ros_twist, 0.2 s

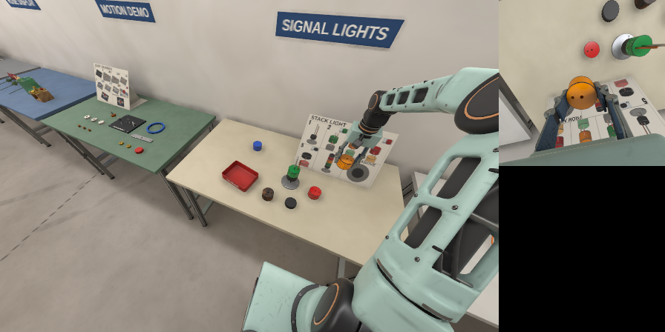R 609 -40 227, 7 -1 -100, 7 100 0, 56. Base. Camera -8 165 762, 61 25 -76, 38 -93 0

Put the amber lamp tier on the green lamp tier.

twist: {linear: {x: -0.040, y: 0.268, z: 0.062}, angular: {x: 0.01, y: -0.01, z: 0.36}}
gripper: {position: 0.047}
cmd_vel: {linear: {x: 0.000, y: 0.000}, angular: {z: 0.00}}
